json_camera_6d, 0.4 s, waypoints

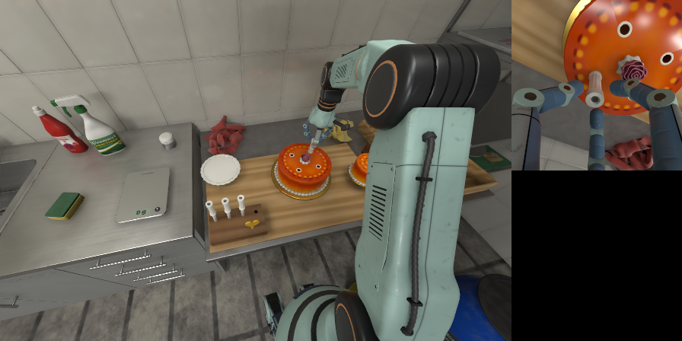R 237 -122 739, 0 62 79, -98 17 -14, 36, tips 0 -26 146, 22 13 146, -23 13 147. Base. Camera 686, 0 -62 -79
{"arm": {"position": [0.237, -0.122, 0.739], "rotation": [0.220, 0.767, -0.603, -0.976, 0.171, -0.138], "gripper": 0.036, "thumb": [0.000, -0.026, 0.146], "index": [0.022, 0.013, 0.146], "middle": [-0.023, 0.013, 0.147]}, "base": [0.000, 0.000, 0.000]}

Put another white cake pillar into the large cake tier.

{"arm": {"position": [0.188, -0.103, 0.687], "rotation": [0.220, 0.766, -0.604, -0.976, 0.171, -0.138], "gripper": 0.036, "thumb": [0.000, -0.025, 0.146], "index": [0.023, 0.013, 0.146], "middle": [-0.023, 0.013, 0.147]}, "base": [0.000, 0.000, 0.000]}
